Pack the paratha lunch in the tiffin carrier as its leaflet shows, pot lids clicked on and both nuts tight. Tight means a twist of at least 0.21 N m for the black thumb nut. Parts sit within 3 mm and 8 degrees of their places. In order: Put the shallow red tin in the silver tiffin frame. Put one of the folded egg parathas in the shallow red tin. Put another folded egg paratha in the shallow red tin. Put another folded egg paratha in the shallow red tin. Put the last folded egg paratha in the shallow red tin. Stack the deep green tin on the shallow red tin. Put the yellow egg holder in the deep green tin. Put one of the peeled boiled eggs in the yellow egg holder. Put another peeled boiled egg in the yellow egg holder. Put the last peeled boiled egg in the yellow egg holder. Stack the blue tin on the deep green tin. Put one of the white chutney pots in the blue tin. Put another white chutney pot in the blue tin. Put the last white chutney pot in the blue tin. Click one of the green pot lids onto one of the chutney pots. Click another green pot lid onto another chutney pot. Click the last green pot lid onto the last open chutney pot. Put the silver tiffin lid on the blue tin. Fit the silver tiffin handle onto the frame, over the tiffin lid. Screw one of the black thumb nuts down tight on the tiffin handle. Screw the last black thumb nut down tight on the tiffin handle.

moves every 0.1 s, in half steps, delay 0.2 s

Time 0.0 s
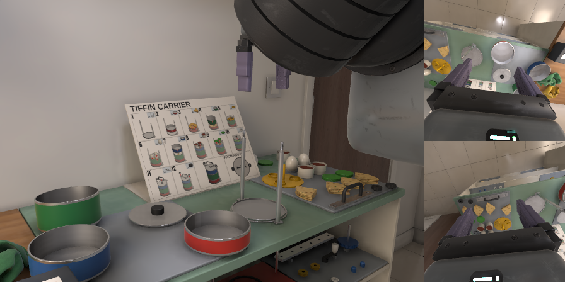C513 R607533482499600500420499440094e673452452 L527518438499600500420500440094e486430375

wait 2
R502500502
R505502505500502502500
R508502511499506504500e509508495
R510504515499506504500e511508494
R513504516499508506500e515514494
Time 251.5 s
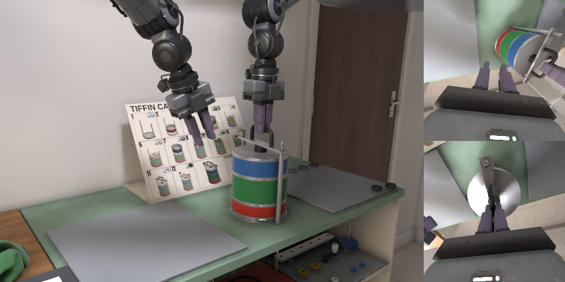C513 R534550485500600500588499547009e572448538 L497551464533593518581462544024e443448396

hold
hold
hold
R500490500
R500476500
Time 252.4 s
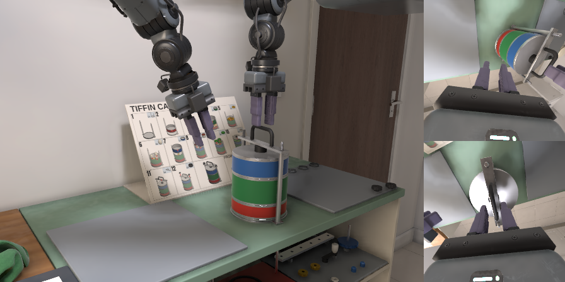C513 R534543486500600500587500548030e573441539 L497551464533593518581462544024e443449396

R556508550500478498500
R561514558500474500500
R565518559500472500500
R569518559500472500504
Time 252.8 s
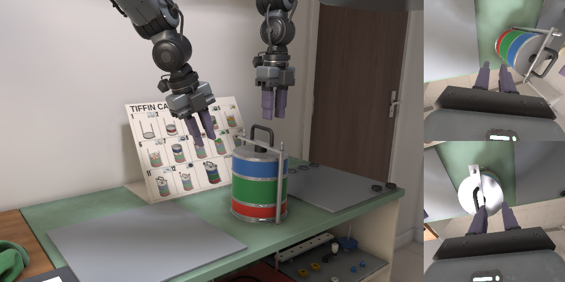C513 R545543496500600500579500562033e585439547 L497551464533593518581462544024e443448396

R569518559500472500500
R570520560500472500506
R570522560500472500500
R571522554500472500500
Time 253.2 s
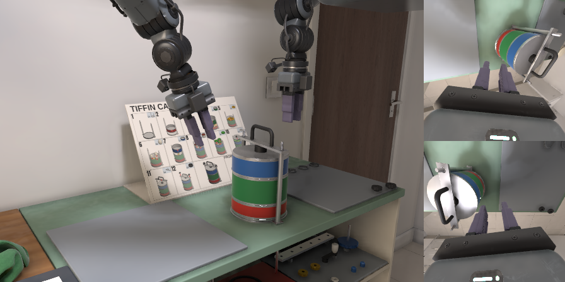C513 R560547509500600500563500577039e604439555 L497551464533593518581462544024e443448396

R574526548500472500500e601520513 Le500502500
R576530537500470500500e612540506
R580538525500472500500e615552495
R583544514500474500503e605546487
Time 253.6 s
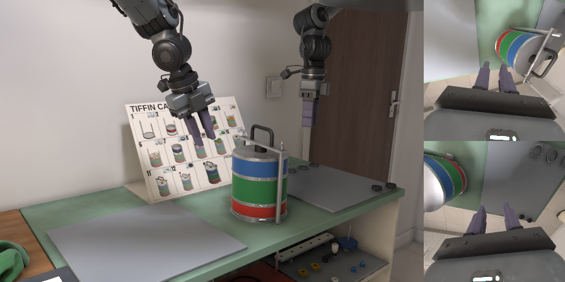C513 R577553520500600500545500589039e627443557 L497551464533593518581462544024e443448396

R584548508500474500500e600544477
R583550502500474500500e597538474
R583550500502474500500e594532466
R581548498502474500500e589524461
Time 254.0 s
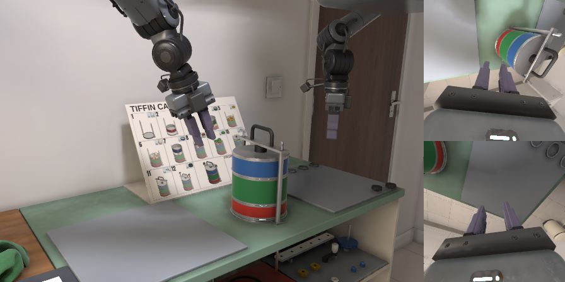C513 R595564522500600500526500597042e650453553 L497551464533593518581462544024e443449396

R579548499500474500500e585518457
R577550501500476500500
R575552501500476500500e563508462
R569552502500476502505e553508464
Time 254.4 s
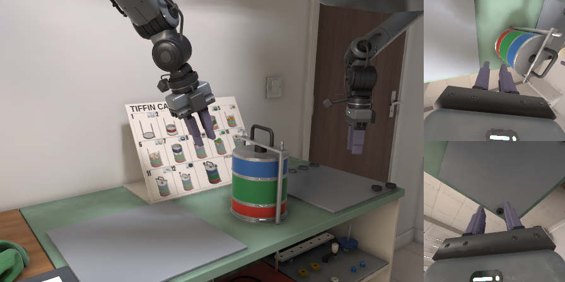C513 R613575522501600500507500600042e668457545 L497551464533593518581462544024e443448396

R561558501500478502500
R547562501500484500500
R526560500500490500500e495528495
R512556498500494500500e489534496
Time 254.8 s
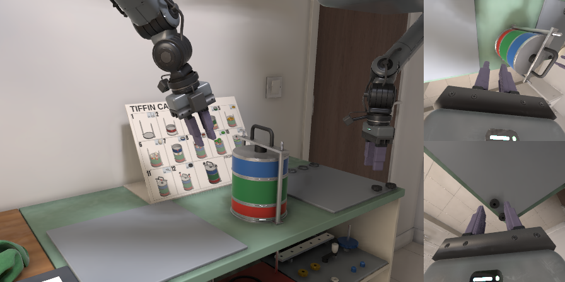C513 R627588522500600500491500600045e675460540 L497551464533593518581462544024e443448396

R506548497500498500497e484530500
R502538498e482524505
R500526498
R500516498
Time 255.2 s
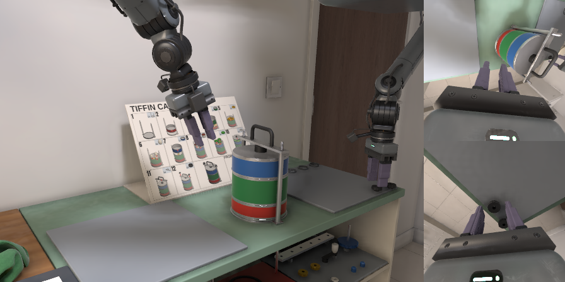C513 R629599522500600500489500599047e671467540 L497551464533593518581462544024e443448396

R500508500
hold
R500500500
hold
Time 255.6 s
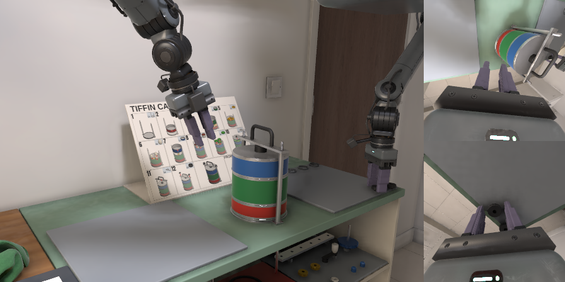C513 R628601522500600500489500599044e670469540 L497551464533593518581462544024e443448396

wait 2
R502502500500500500494
R504504499
hold
R500500500500500500505
hold
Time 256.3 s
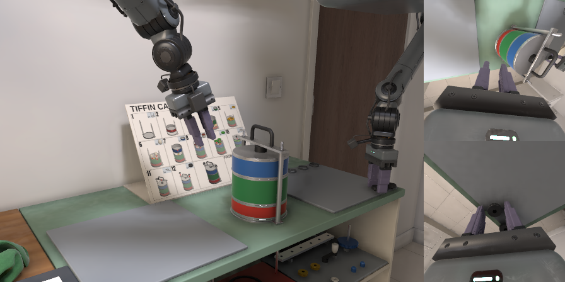C513 R629602521500600500489500599038e670469540 L497551464533593518581462544024e443449396

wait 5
R500502500500500500462
R498502502
hold
hold
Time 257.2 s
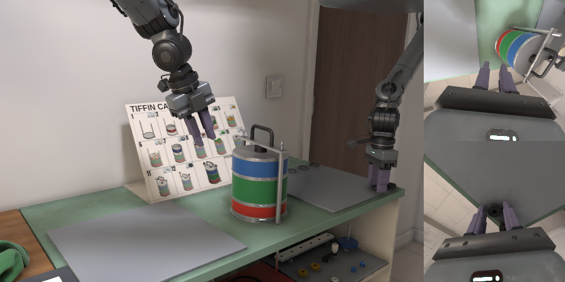C513 R629602522500600500489500599036e670469540 L497551464533593518581462544024e443449396

hold
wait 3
R498488500
R498476498
R498464500
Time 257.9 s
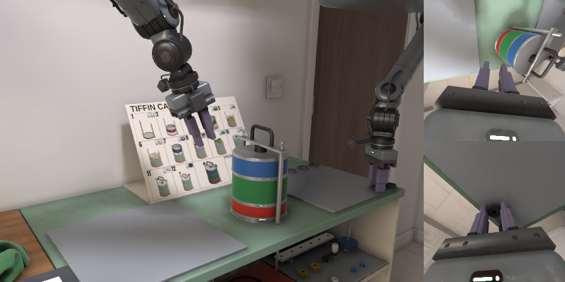C513 R629601522500600500489500599029e671468540 L497551464533593518581462544024e443449396

R494456501
R484448502500498500500
R472442502
R452444503500498500500
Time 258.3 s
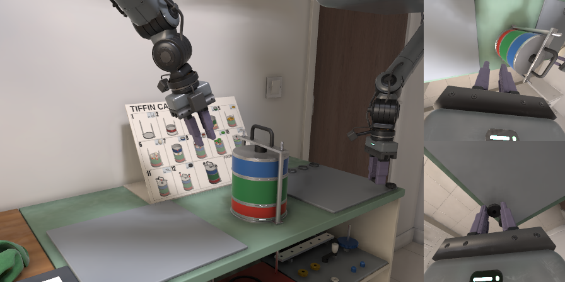C513 R627593522500600501489499599029e675463539 L497551464533593518581462544024e443449396

R432448506500496500500
R420452508500496500500
R416452508500496498500
R418452506500496498500e431500537
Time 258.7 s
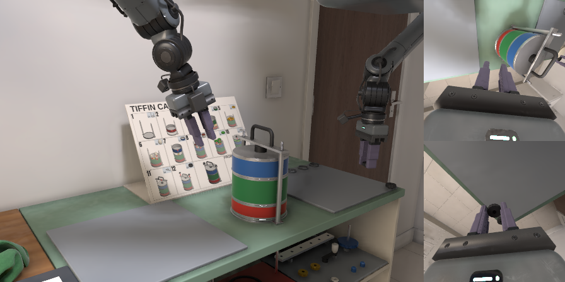C513 R615580523500600501486499599029e670461543 L497551464533593518581462544024e443449396

R418452508500496500500e430496535
R418452508500496500500
R420450506500496500500
R418450504500494500500
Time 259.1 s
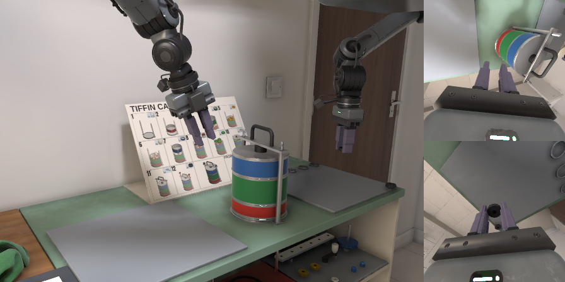C513 R597569525500600501483499599029e655461550 L497551464533593518581462544024e443449396

R418452504
R415454498500496498500
R414460490e403476516
R413464483500498500500e397464513
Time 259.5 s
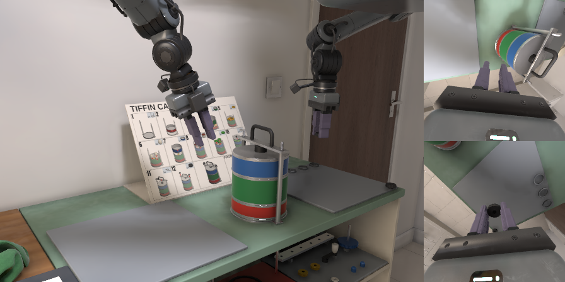C513 R579558525500600501480499598029e637460555 L497551464533593518581462544024e443448396

R411468475e392456506
R412474466e392468496
R412478462e397472487
R413482458e398474479
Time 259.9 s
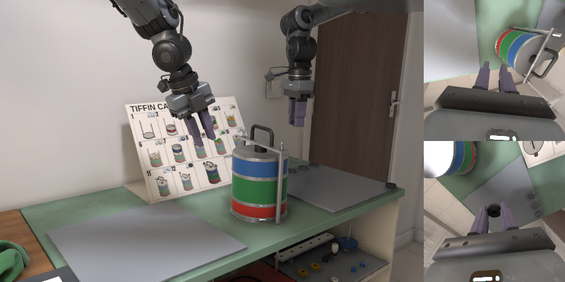C513 R559550521500600501478499598029e613451556 L497551464533593518581462544024e443448396

R411482459e405480474
R419486459
R430488462
R436494467e435484467
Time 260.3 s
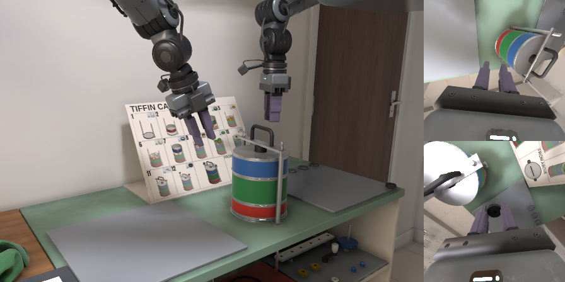C513 R539547512500600501478499598029e592448550 L497551464533593518581462544024e443448396

R443500472e438478467
R458510478e458494474
R475518483
R489520492
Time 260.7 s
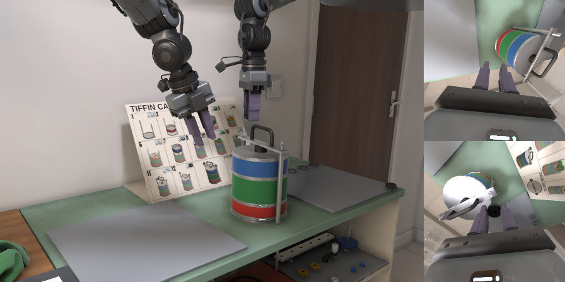C513 R526546505500600501478499598029e579446543 L497551464533593518581462544024e443448396

R498518498
R500510502
R500504502
hold
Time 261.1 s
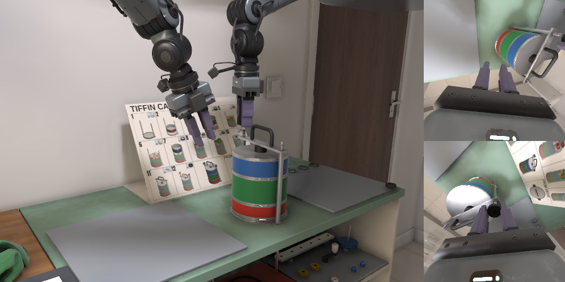C513 R524550503500600501478499598029e577448541 L497551464533593518581462544024e443448396

hold
R500502500
hold
R500504500
R500504500
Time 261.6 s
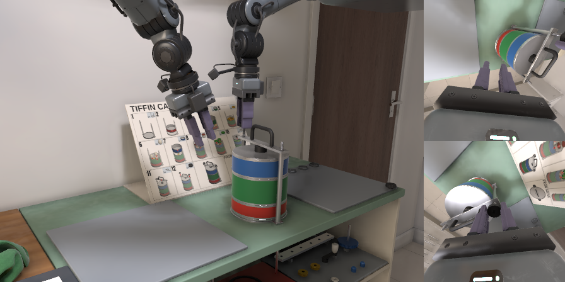C513 R524550503500600501478499598029e577448541 L497551464533593518581462544024e443448396

hold
hold
R500500502
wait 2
R500502500
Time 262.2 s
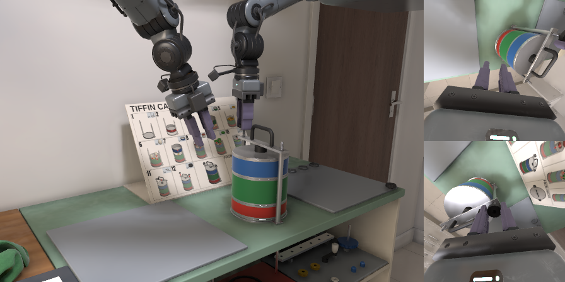C513 R524551504500600501478499598029e577449541 L497551464533593518581462544024e443448396

hold
R500502500
R500504500
R500504500
hold
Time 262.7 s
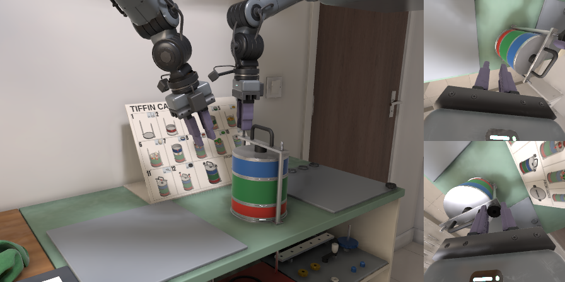C513 R524551504500600501478499598029e577449541 L497551464533593518581462544024e443448396

hold
R500502500
R500504500
R500504500
R498504500
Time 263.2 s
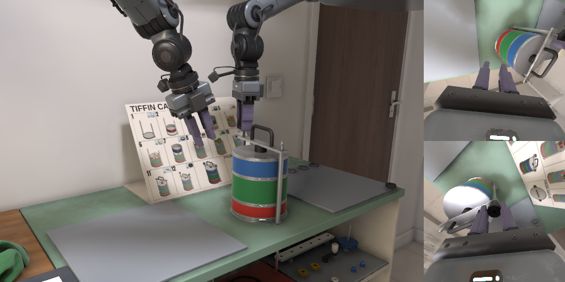C513 R524552504500600501478499598029e577449541 L497551464533593518581462544024e443448396

R498504500
R500504500
hold
hold
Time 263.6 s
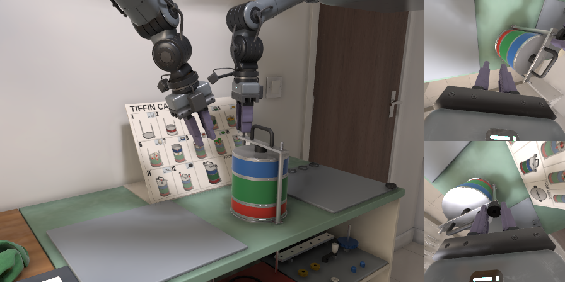C513 R523553504500600501478499598029e577450541 L497551464533593518581462544024e443448396

hold
R500500500500484500500
R500500500500468500500
R500500500500462500500
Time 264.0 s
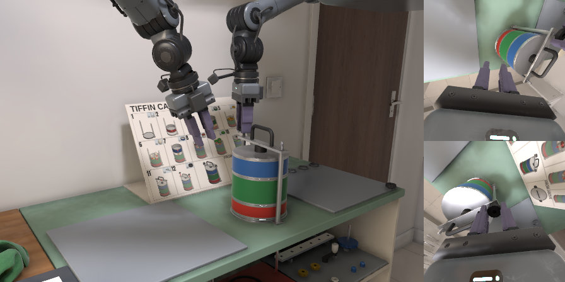C513 R524553504500600501477499597029e577450541 L497551464533593518581462544024e443448396

R500500500500462500500
R500502500500464500500
R500502500500464500500
R500500500500464500500
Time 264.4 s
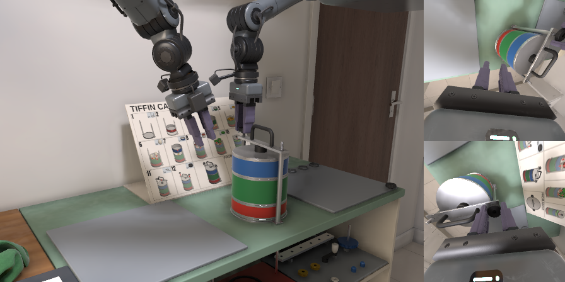C513 R524553504500600501450499587029e576447540 L497551464533593518581462544024e443448396

R500500500500462500500
R500502500500462500500
R500502500500464500500
R500500500500464500500
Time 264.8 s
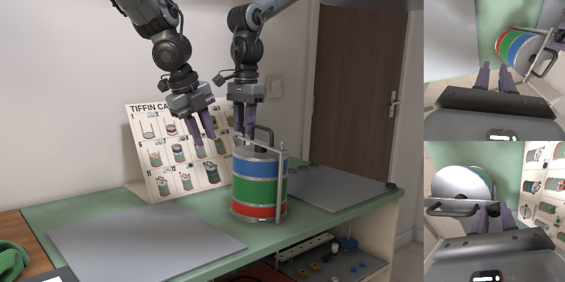C513 R524554503500600501427499569029e575445540 L497551464533593518581462544024e443448396

R498500500500464500500
R498502500500464500500
R500502500500464500500
R500500500500462500500
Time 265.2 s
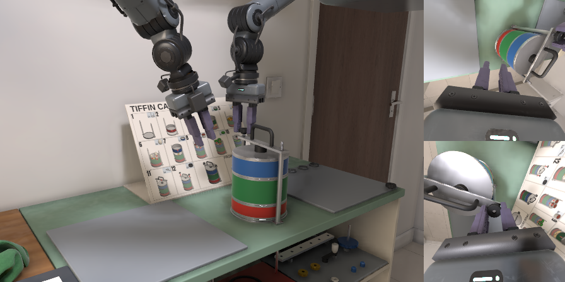C513 R523554503499600501411499546029e574443539 L497551464533593518581462544024e443448396

R500500502500462500500
R500502500500464500500
R500502500500464500500
R500502500500464500500
